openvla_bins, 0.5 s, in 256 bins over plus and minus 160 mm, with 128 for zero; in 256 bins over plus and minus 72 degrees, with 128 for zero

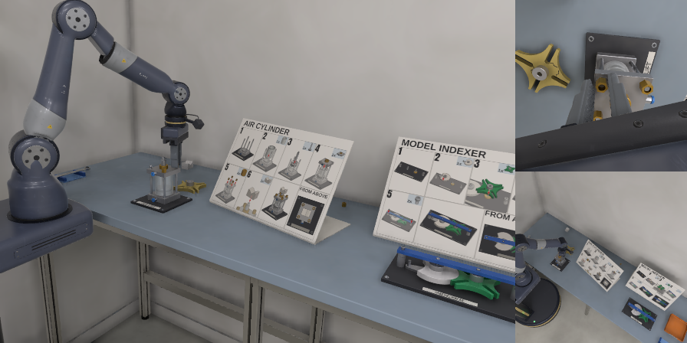R -261 -29 1376, -5 95 29, -15 28 -95, 20. Base. Camera 523, 5 -95 -30

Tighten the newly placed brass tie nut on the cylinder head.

128 128 128 128 127 128 0 128 128 128
